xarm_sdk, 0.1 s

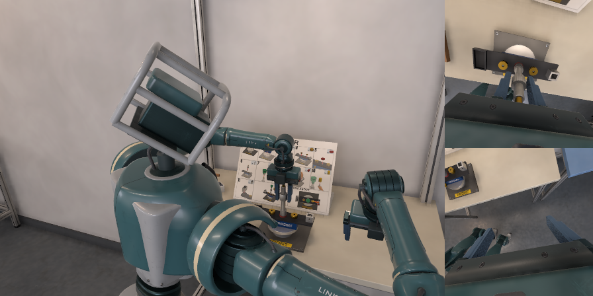R 399 -300 1104, 34 18 -92, 47 -88 1, 110. L 519 116 983, 0 -1 -100, 48 -88 0, 33. Base. Camera -257 -634 1644, 52 76 -39, 81 -59 -6
right.set_servo_cartesian([398.5, -299.9, 1103.6, 179.7, -22.8, 28.0])
right.set_gripper_position(850)
left.set_servo_cartesian([519.2, 115.6, 982.9, 179.8, 0.3, 28.8])
left.set_gripper_position(254)
base.move(0.0, 0.0, 0.0)

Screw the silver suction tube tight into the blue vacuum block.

left.set_servo_cartesian([519.1, 115.5, 982.6, 179.8, 0.3, 28.6])
left.set_gripper_position(16)
